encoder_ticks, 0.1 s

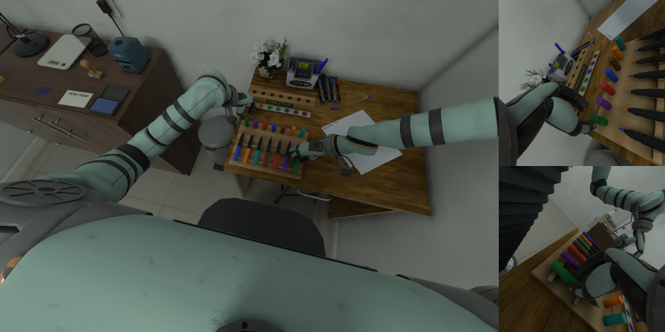R joints 94 52 -125 111 -142 -8 -144, 380 -85 36, 0 15 -99, 2 99 15, 17, tips 12 24 104, 18 54 105, 3 54 105. L joints 34 34 -28 108 64 -87 35, 498 127 75, 0 0 -100, -81 59 0, 25, tips 13 -20 105, 20 -58 105, 5 -58 105. Torso joints 230. Base. Camera 126 14 577, 33 11 -94, 22 -97 -3
3116,2644,627,3311,427,1961,407,17,12,24,104,18,54,105,3,54,105,2430,2433,1731,3282,2774,1053,2443,25,13,-20,105,20,-58,105,5,-58,105,230,0,0,2048

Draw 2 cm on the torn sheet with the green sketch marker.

3100,2639,634,3301,424,1964,400,17,12,24,105,18,54,105,3,54,105,2430,2433,1731,3283,2774,1053,2443,25,12,-20,104,20,-58,105,5,-59,105,230,0,0,2048
